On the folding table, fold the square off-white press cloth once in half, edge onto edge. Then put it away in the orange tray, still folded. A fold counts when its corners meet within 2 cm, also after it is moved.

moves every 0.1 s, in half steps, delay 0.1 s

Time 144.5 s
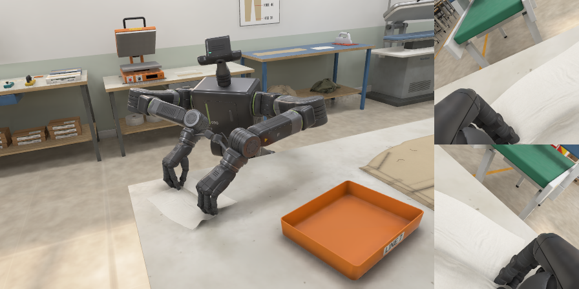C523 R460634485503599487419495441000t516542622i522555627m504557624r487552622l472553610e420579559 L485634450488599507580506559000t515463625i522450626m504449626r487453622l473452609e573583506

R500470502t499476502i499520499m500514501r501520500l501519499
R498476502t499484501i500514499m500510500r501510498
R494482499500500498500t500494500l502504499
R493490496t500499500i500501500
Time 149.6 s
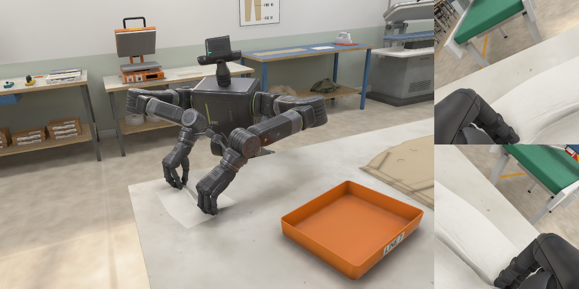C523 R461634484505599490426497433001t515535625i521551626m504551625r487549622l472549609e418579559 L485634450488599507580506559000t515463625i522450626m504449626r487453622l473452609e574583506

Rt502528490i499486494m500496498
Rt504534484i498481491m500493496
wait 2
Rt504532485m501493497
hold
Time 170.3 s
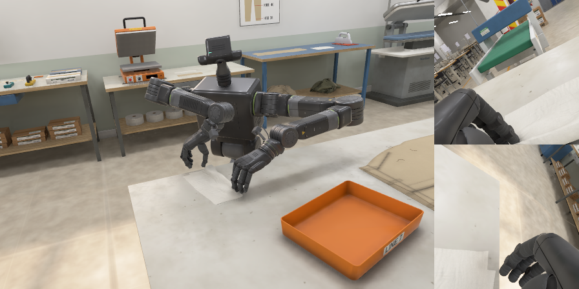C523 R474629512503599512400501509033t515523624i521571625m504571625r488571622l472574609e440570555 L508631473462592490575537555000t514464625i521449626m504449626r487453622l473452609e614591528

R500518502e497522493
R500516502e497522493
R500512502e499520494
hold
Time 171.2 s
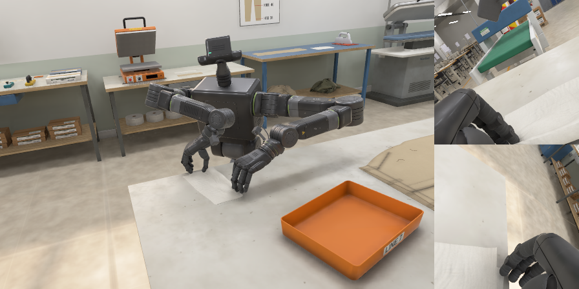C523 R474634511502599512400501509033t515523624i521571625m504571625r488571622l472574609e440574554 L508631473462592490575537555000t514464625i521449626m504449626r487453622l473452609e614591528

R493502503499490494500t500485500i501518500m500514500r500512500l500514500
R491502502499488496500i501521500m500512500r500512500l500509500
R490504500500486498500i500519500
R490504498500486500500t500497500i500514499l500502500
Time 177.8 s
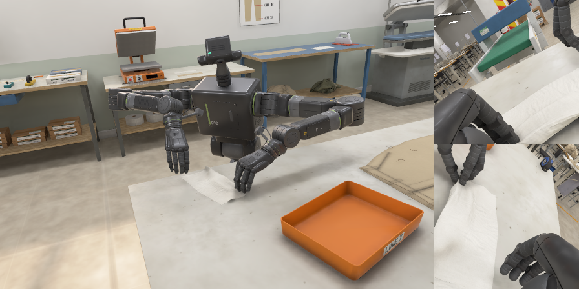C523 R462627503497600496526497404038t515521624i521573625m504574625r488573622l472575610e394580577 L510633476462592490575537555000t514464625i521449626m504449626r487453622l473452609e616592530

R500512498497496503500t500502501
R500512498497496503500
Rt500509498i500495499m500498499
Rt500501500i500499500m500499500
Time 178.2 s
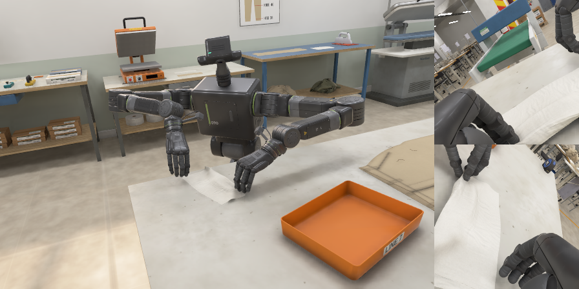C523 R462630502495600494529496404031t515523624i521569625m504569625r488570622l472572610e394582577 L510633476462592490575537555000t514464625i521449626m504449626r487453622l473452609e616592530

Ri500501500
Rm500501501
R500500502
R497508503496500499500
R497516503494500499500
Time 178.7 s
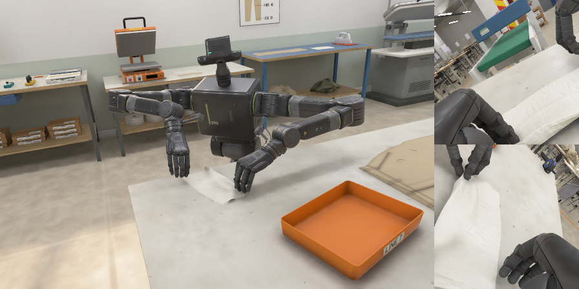C523 R462630502495600494529496404029t515525624i521569625m504569625r488570622l472571610e394582577 L510633476462592490575537555000t514464625i521449626m504449626r487453622l473452609e616592530

R497520503492500498500
R497518503494500499500
R499510504497500497500
hold
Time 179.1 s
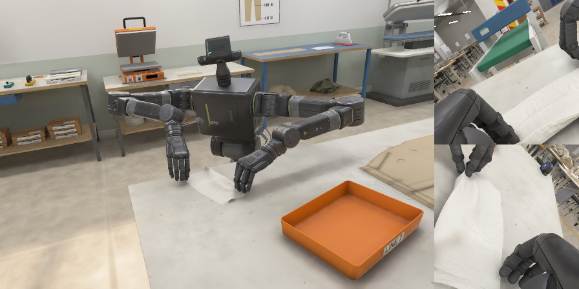C523 R462634502496599489529491405029t515525624i521569625m504569625r488570622l472571610e393585578 L510633476462592490575537555000t514464625i521449626m504449626r487453622l473452609e616592530

R500506502500500500500
hold
Rt501502500i500498500m500497500r500496500l500497500
R497506503498502500500t501504500i500496500m500495500r500494500l500495500
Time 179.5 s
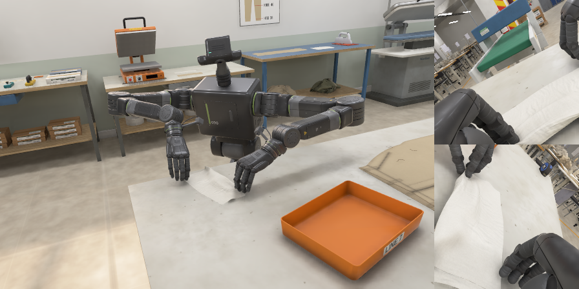C523 R462634502496599489529490405029t514525624i521569625m504569625r488570622l472571610e392585578 L510633476462592490575537555000t514464625i521449626m504449626r487453622l473452609e616592530

R497506503498504500500m500495499r500494500l500494500
R495506505498508500500t501504500i500496500m500495500r500495500l501495500
R494506507496512499500t500504500i500496500
R494506507494514499500t500504500i500496500
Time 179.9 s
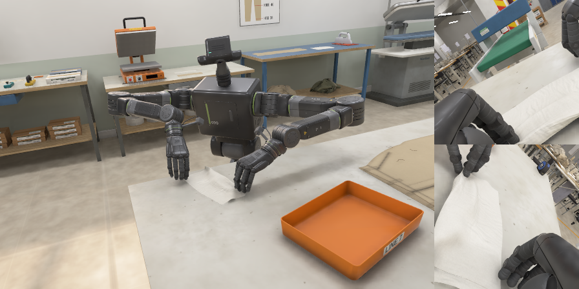C523 R462634503496599488526490404022t515527624i521565625m504564625r488563622l472565610e392585578 L510633476462592490575537555000t514464625i521449626m504449626r487453622l473452609e616592530

R496506509494516499500t500504500
R496506507496514499500t501504499m500498499
R497506505496510499500t501511497i500495499m500496499
Rt502517494i500491497m500495498e502498498
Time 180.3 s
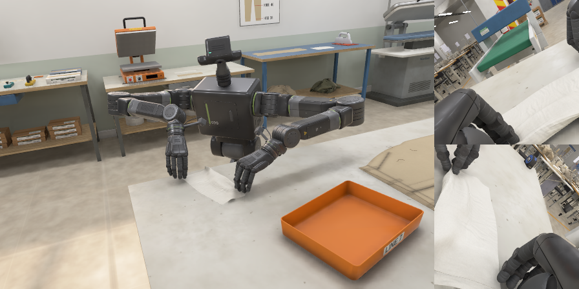C523 R461634504496599485515486402014t514532624i521561625m504561625r488562622l473564610e392586578 L510633476462592490575537555000t514464625i521449626m504449626r487453622l473452609e616592530

Rt502515495
Rt500492503i500505501m500503501
hold
Ri500505502
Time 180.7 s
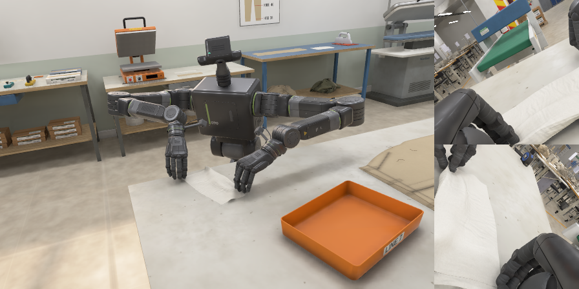C523 R461635504496599484514485402000t516543621i521556623m504557624r488562622l473564610e392585578 L510633476462592490575537555000t514464625i521449626m504449626r487453622l473452609e616592530

Rt499491503
Rt499492502
R500500502500498502500t500485502i500506500m500506500r500506500l500506500
R500496502497496503500t500481502i500508500m500508500r500508500l500507500
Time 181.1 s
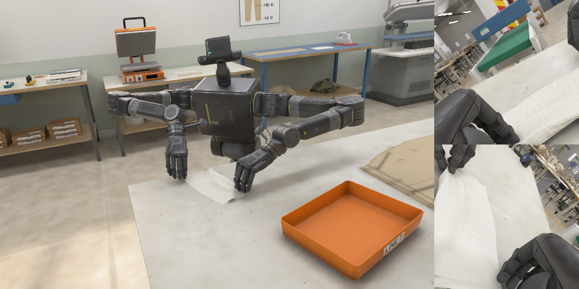C523 R461634504495599484515485402013t515535623i521562625m504562625r488563622l473565610e392585578 L510633476462592490575537555000t514464625i521449626m504449626r487453622l473452609e616592530

R502494500497490503500t500481501l500506499
R502496498500486502500t500485501
R501498496504486501500t500490500
R501500494508486502500
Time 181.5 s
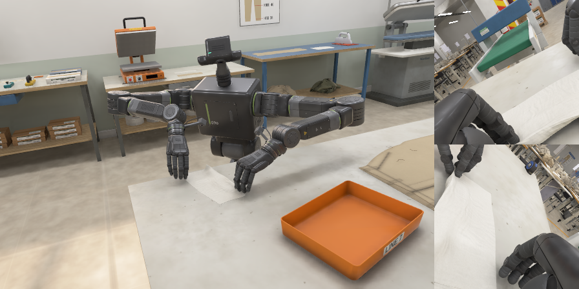C523 R462633503495598483522484404035t515519625i521569625m504569625r488569622l473571609e392584578 L510633476462592490575537555000t514464625i521449626m504449626r487453622l473452609e616592530

R501500494512490503500t499497500
R501502496514494503500t499500500
R500504498516496503500t499503500
R500504500515498505500t500507500
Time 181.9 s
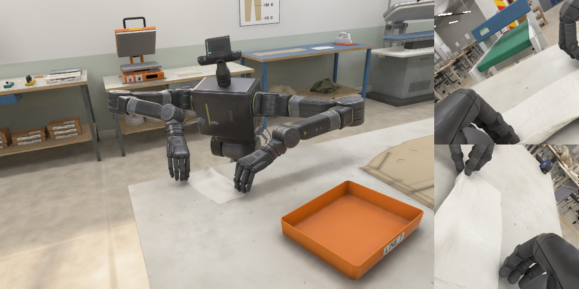C523 R462634502494599491528494404038t515516624i521569625m504569625r488570622l473571609e394583577 L510633476462592490575537555000t514464625i521449626m504449626r487453622l473452609e616592530

R500504500511500504500t500508500
Rt500505500i500498500m500499500r500498500l500499500
Rt501512498i500493499m500496499r500493500l500493500
Rt502519495i500488497m500493498r500492500
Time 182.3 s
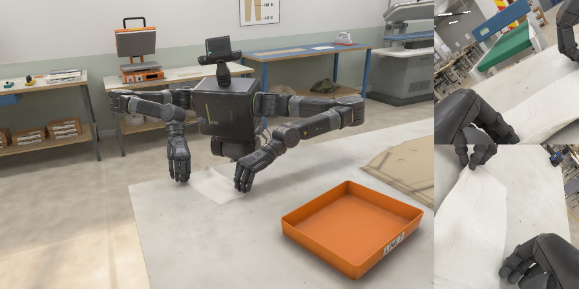C523 R462634502491600498529501404030t515523624i521568625m504568625r488568622l473570609e396582575 L510633476462592490575537555000t514464625i521449626m504449626r487453622l473452609e616592530

Rt501513497i500491498m500494499r500493500l500494500
Rt500503500i500496500r500495500l500496500
Rt499496502i500500501m500499501l500496500
Rt500504499i500496500m500497500r500497499l500496500
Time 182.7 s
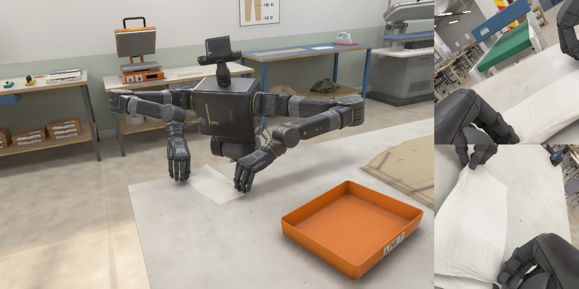C523 R462634502491600498528501404010t516536622i521559624m504562624r488560622l472562609e396582575 L510633476462592490575537555000t514464625i521449626m504449626r487453622l473452609e616592530

R499500504500502500500t501516494i500490497m500493498r500497499l500496500
R497500505500506500500t502520492i499488496m500492498r500497500
R496500507500510500500t502515494i499489496r500497500l500497500
R496500507500514500500t502505499i500493498m500498500r500497500l500497500
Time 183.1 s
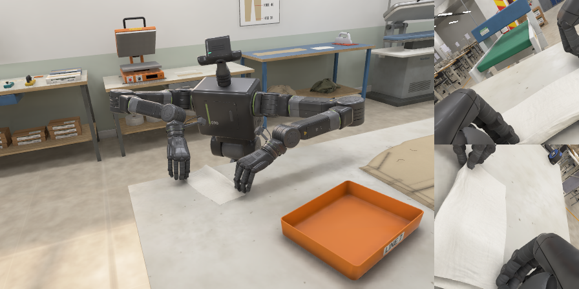C523 R462634502491600498526501403000t515546619i520554623m504555623r488556622l472558609e396582575 L510633476462592490575537555000t514464625i521449626m504449626r487453622l473452609e616592530

R496498507500516500500t501498502i500496500m500500501r500497500l500497500
R496498507500516500500t501495503i500497500r500497500l500497500
R496500507500514500500t501494503i500498500m500500501r500497500
R497500505500510500500t500488504i500508501m500508502r500508500l500507500
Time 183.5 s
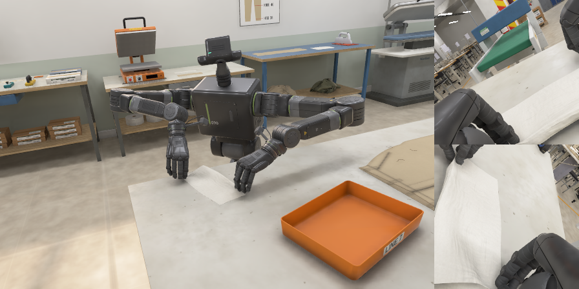C523 R461634503491600499514500401000t515543621i521554624m504554624r488552622l472554609e397580574 L510633476462592490575537555000t514464625i521449626m504449626r487453622l473452609e616592530

Ri500510501m500509502r500510500
Ri500511501m500506501r500508500l500507500
Rt500497501i500508501m500501500r500503500l500504500
Ri500506501
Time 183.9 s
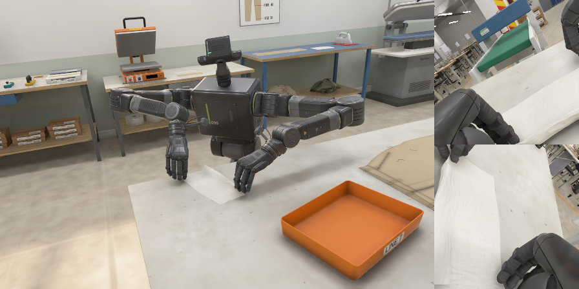C523 R461634503491600499512500401013t515534624i521561625m504562626r487561622l472562609e397580574 L510633476462592490575537555000t514464625i521449626m504449626r487453622l473452609e616592530

hold
Ri500504501
Ri500503502
R500486502i500502502
R500464502502502500500i501502501
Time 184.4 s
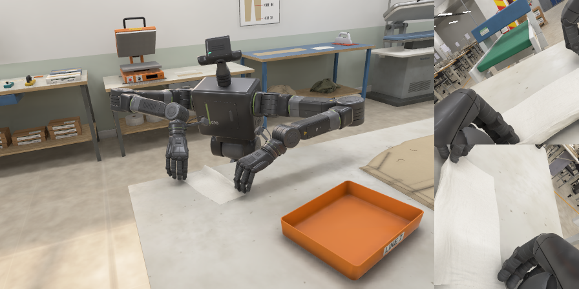C523 R461634503491600499512500401015t515533624i521563626m504562625r487561622l472563609e397580574 L510633476462592490575537555000t514464625i521449626m504449626r487453622l473452609e616592530

R502454502500514500500i501498500
R503458507500528500500i500496499
R505472507500536500500
R505482505500538500500e530470486
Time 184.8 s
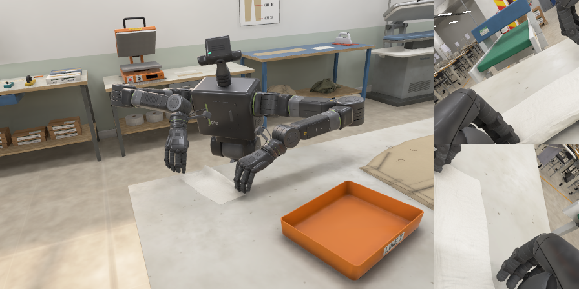C523 R462626504492600501495501400014t515533625i521562626m504562625r487561622l472563609e401574573 L510633476462592490575537555000t514464625i521449626m504449626r487453622l473452609e616592530

R505490507502538500500
R503492507502538502500
R505496507502540502500
R503494505500540500500
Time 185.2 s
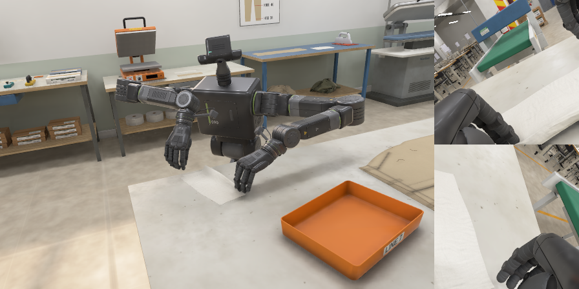C523 R463625505492600505471502404014t515533625i521561626m504562625r487561622l472563609e406570570 L510633476462592490575537555000t514464625i521449626m504449626r487453622l473452609e616592530

R505494507500540500500
R503496507500538500500
R505498507502538502500
R505498507502538502500
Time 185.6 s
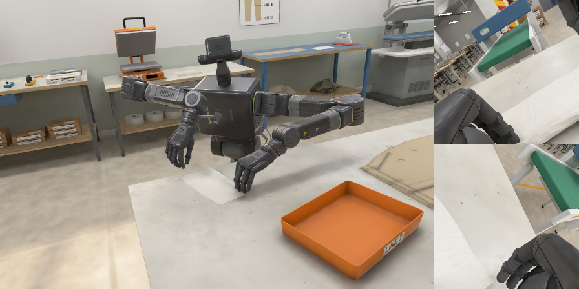C523 R464624506493600507445502417014t515533625i521561626m504562625r487561622l472563609e413568567 L510633476462592490575537555000t514464625i521449626m504449626r487453622l473452609e616592530

R505498507500540500500
R503498507500540500500
R503498507502538500500e539484490
R505498507502538500500e542476493 Le500500500
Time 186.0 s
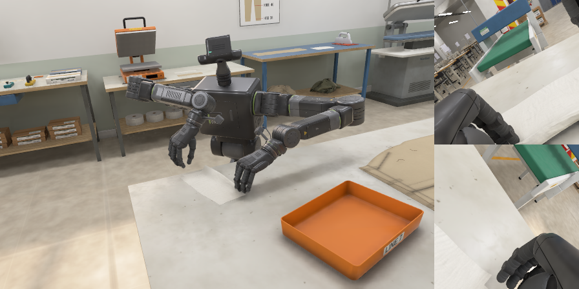C523 R465624507495599509423502436014t515533625i521561626m504562625r487561622l472563609e420568563 L510633476462592490575537555000t514464625i521449626m504449626r487453622l473452609e616592530

R505498507500540500500e542474495
R505496507500538502500
R502500509500538502500e528512484
R503500507500538500500e519532478
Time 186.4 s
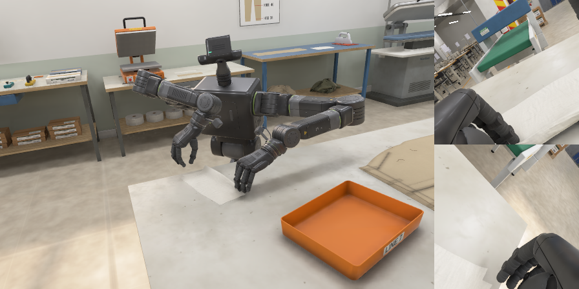C523 R466624508497599511407502463014t515533625i521561626m504562625r487561622l472563609e429564561 L510633476462592490575537555000t514464625i521449626m504449626r487453622l473452609e616592530

R503500507502540500500
R503498507502538500500
R504500509500538500500
R504500509500538500500e525504489
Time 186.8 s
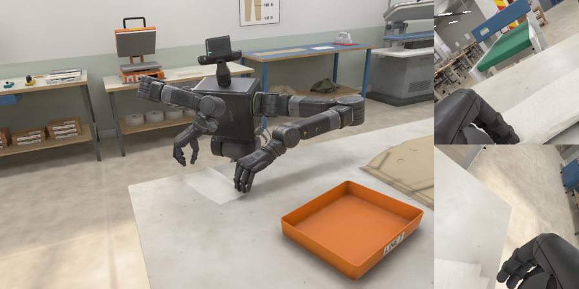C523 R467624509500599512401502487014t515533625i521561626m504562625r487561622l472563609e432568558 L510633476462592490575537555000t514464625i521449626m504449626r487453622l473452609e616592530

R503504507500532500500e524500491
R501506504500522500500
R499506504500512500500
hold
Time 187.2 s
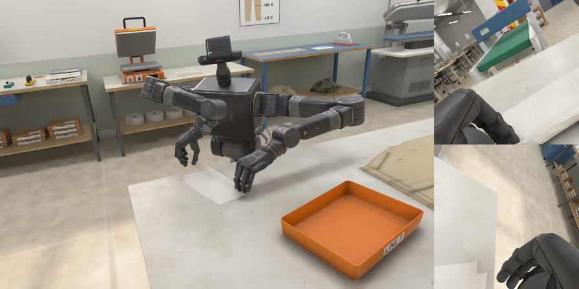C523 R468626510503599512400502508014t515533625i521561626m504562625r487561622l472563609e436569557 L510633476462592490575537555000t514464625i521449626m504449626r487453622l473452609e616592530

R500500502
R500498502500500500500
Rt500499500r500501500l500501500
R494498499498492502500t500493500i500506500m500506500r500507500l500507500
R490498492492480507500t500488500i500512500m500512500r500509500l500511500
R485496486490472508500t500488500i500512500m500512500r500510500l500512500e487498501
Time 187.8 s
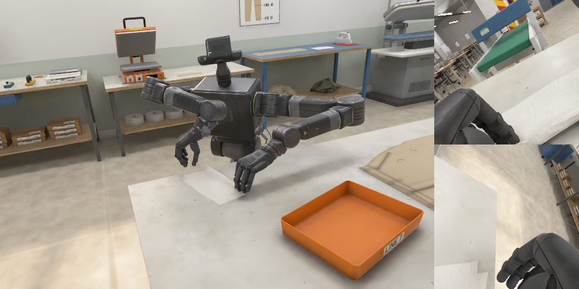C523 R467626510502599512400501507017t515531625i521563626m504563625r487563622l472565609e436569557 L510633476462592490575537555000t514464625i521449626m504449626r487453622l473452609e616592530

R485496484490468510500i500508500r500508500e483502502
R483498484488468510500e478498506
R483496484488468510500m500501500l501501500e478498506
R483498486488468510500r500501500e472510504 Le498502500
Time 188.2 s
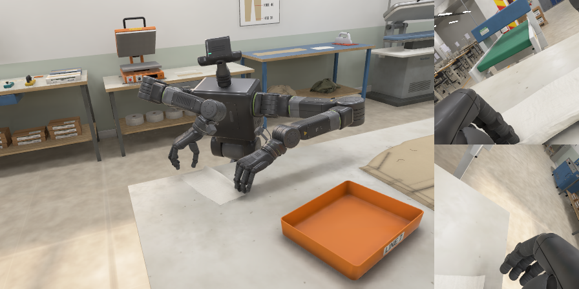C523 R464626505493600503401494485040t515519625i521575626m504575625r487575622l472577609e432568558 L510633476462592490575537555000t514464625i521449626m504449626r487453622l473452609e616592530

R483500486488468510500e468514505
R481496484488468510500e471498512
R483500484488468510500e475494513
R483500484488468510500
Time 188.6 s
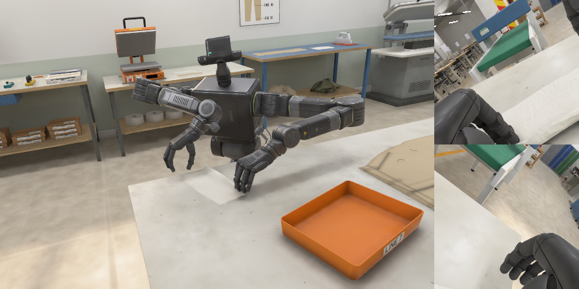C523 R459626501486599491409484461041t515519625i521575626m504575625r487575622l473577609e425568560 L510633476462592490575537555000t514464625i521449626m504449626r487453622l473452609e616592530

R483504486488468510500
R483512486490470508500
R486524489492476507500
R491528494495484505500
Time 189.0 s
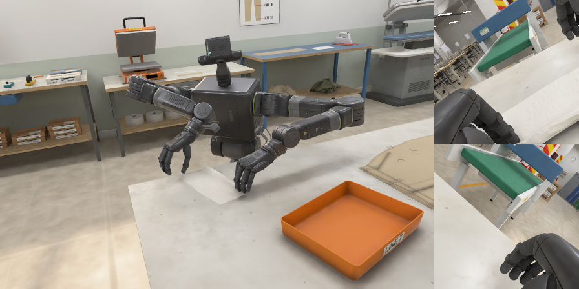C523 R456627497483597481420475445041t515519625i521575626m504575625r487575622l473577609e420568563 L510633476462592490575537555000t514464625i521449626m504449626r487453622l473452609e616592530

R496526499
R500516502
R499506504
R494504507
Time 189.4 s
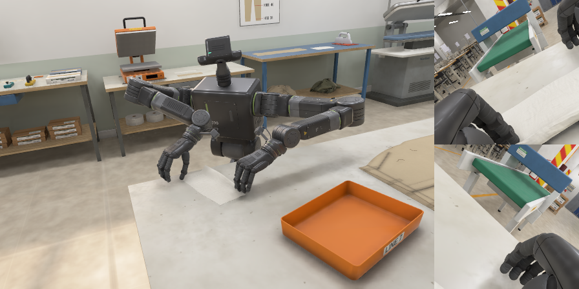C523 R456632496483596478425472440040t515520624i521575626m504575625r487575622l473577609e418570562 L510633476462592490575537555000t514464625i521449626m504449626r487453622l473452609e616592530

R489502512t500498500
R486502517
R486502519t499497500
R488502520
